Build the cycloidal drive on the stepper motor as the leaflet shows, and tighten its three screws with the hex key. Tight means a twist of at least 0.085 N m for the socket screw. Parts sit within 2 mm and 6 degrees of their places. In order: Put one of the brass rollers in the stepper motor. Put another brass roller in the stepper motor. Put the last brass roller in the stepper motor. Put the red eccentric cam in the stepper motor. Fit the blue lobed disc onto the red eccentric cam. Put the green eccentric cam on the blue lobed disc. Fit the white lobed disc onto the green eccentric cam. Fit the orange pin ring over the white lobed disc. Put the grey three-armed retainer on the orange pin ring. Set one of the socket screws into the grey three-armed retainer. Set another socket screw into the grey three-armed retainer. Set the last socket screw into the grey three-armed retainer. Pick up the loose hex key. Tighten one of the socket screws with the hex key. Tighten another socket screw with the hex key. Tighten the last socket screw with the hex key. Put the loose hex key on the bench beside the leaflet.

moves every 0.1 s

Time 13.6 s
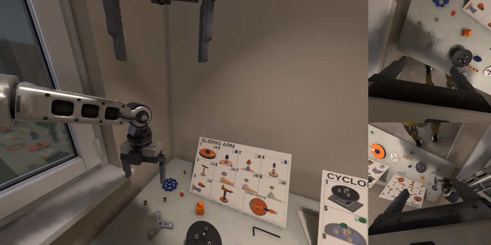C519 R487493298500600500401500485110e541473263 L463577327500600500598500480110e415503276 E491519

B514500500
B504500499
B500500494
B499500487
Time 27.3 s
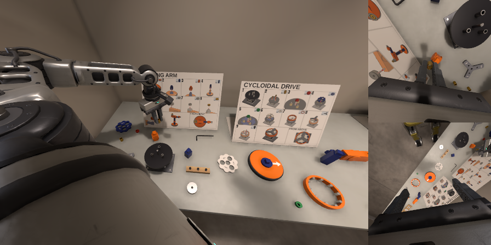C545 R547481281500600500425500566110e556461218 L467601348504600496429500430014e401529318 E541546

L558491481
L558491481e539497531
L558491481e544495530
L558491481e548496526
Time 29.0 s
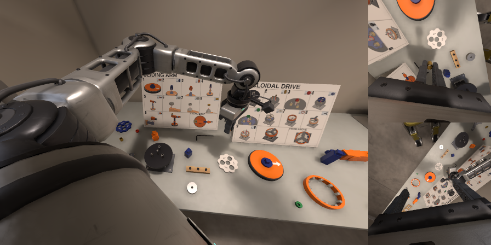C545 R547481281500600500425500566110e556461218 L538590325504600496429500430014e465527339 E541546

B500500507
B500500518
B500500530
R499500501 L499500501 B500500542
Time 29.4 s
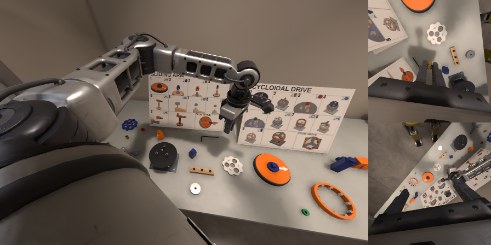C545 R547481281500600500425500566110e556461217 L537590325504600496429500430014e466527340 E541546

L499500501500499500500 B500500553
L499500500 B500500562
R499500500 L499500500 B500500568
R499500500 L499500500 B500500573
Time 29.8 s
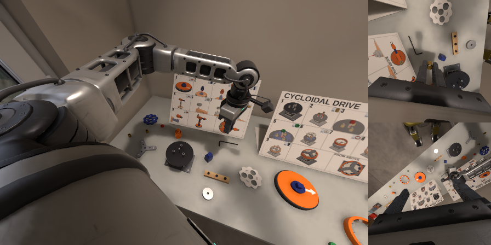C545 R547481281500600500425500566110e556461216 L537590325504600496429500429014e468527340 E541546

B500500576
B500500576
B500500573
B500500569
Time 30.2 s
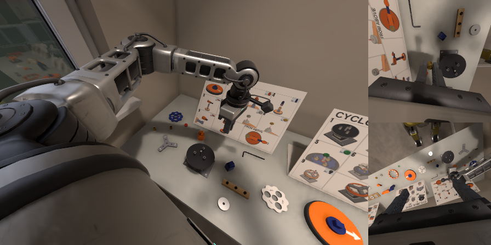C545 R547481281500600500425500566110e556461216 L537590325504600496429500429014e467527340 E541546

B500500562
B500500554
B500500544
B500500533
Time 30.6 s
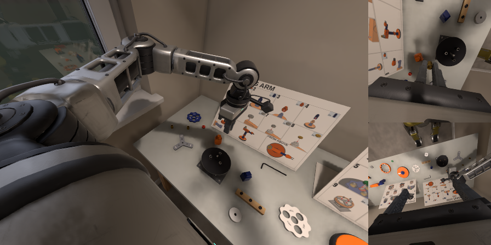C545 R547481281500600500425500566110e556461217 L537590325504600496429500429014e466527340 E541546

L501500500 B500500521
B499500509
R501500499 L501500499 B490500501
B475500499
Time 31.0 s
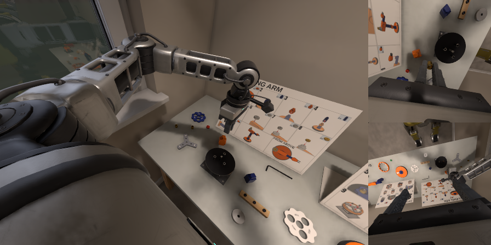C545 R547481281500600500425500566110e556461218 L537590325504600496429499429014e464527340 E541546

B462500500
B457500501
B462500501
B475500501
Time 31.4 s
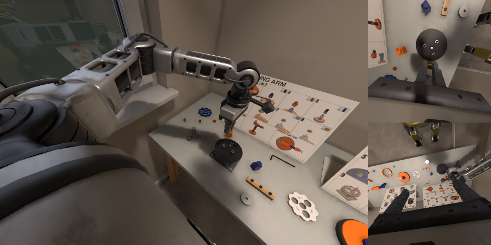C545 R547481280500600500425500566110e558461220 L538590325504600496429500429014e466527341 E541546

hold
hold
hold
hold
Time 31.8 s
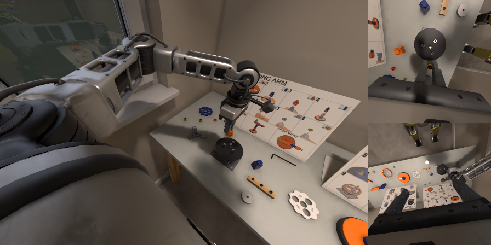C545 R547481281500600500425500566110e556461218 L537590325504600496429500429014e464527339 E541546

hold
hold
hold
hold
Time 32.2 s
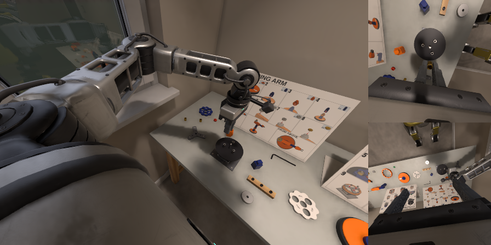C545 R547481281500600500425500566110e556461218 L537590325504600496429500429014e464527339 E541546

hold
E495500
E474502
E442504
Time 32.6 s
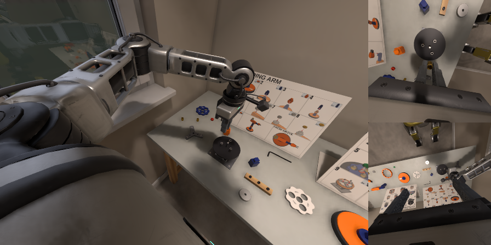C545 R544481284500600500421500562110e557461222 L532590327504600496433500425014e458527338 E538546

E409506
E387508
E382508
E396507
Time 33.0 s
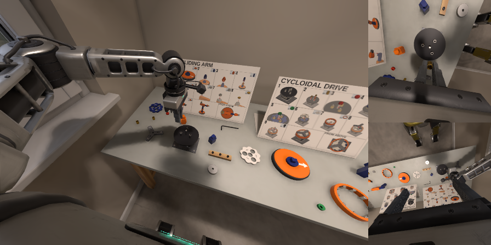C547 R513480300500600500402500520110e552460251 L482589334505600499474500403014e412526310 E511548

E426505
hold
hold
hold
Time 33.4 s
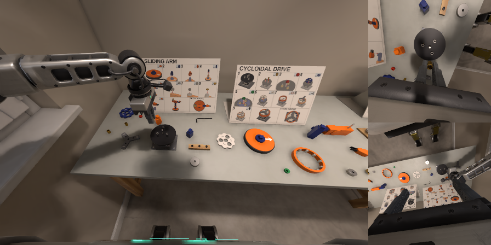C548 R499480303500600500400500500110e547460262 L462589330506600500493500400014e398526293 E500549

hold
hold
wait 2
L502507498
L504515497
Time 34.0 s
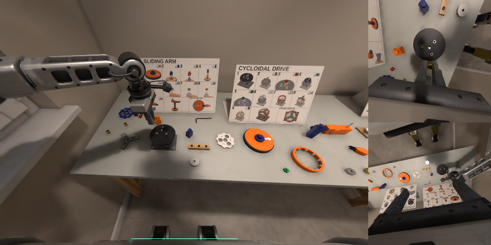C548 R499480303500600500400500500110e547460262 L462591329505600499494500400014e398526293 E500549

L505525495500499500500
L506531495
L504528497500499500500
L501520499
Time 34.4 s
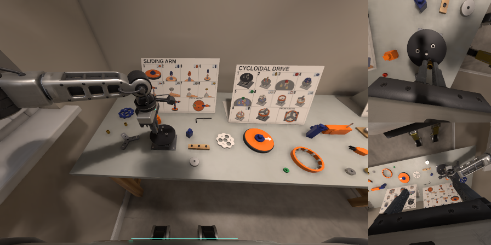C548 R499480303500600500400500500110e547460262 L464602328505600499495500400014e400532294 E500549

L500510500
hold
hold
L500503500
L500506500501499499500
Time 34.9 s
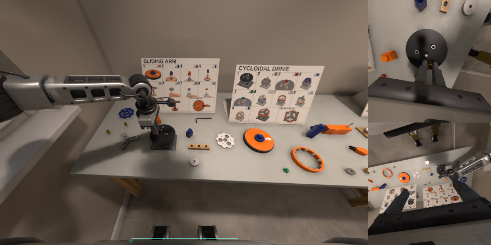C548 R499480303500600500400500500110e547460262 L464604328505600500495500400014e400533294 E500549

L500508500
L500509500
L500509500
L500508500
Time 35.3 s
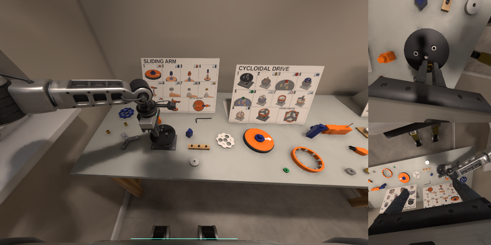C548 R499480303500600500400500500110e547460262 L464608328506600500496501400014e400535293 E500549

L500507500
L500507500
hold
hold
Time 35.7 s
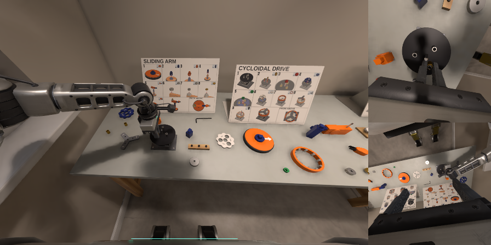C548 R499480303500600500400500500110e547460262 L464611328506600500496501400014e400537293 E500549

hold
L500500500500500500510
hold
hold
